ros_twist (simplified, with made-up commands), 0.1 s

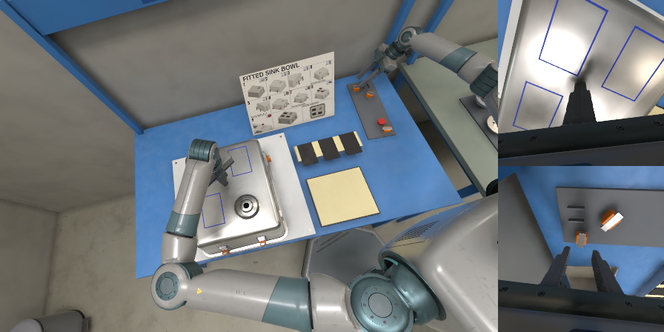R 744 -432 56, 24 44 -86, -88 48 0, 44. L 580 388 186, 0 1 -100, 28 -96 -1, 0. Base. Camera 221 351 1018, 40 -9 -91, -49 -86 -13

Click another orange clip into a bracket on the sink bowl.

right_twist: {linear: {x: 0.000, y: 0.000, z: 0.000}, angular: {x: 0.00, y: 0.00, z: 0.00}}
right_gripper: {position: 0.044}
left_twist: {linear: {x: 0.000, y: 0.000, z: 0.000}, angular: {x: 0.00, y: 0.00, z: 0.00}}
left_gripper: {position: 0.000}
cmd_vel: {linear: {x: 0.000, y: 0.000}, angular: {z: 0.00}}
